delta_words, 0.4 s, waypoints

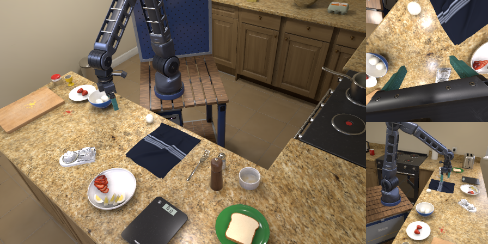R -403 828 1105, 0 100 0, 44 0 -90, 110. Camera 1965, -5 67 74, 100 8 0

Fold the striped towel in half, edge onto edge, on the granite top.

done
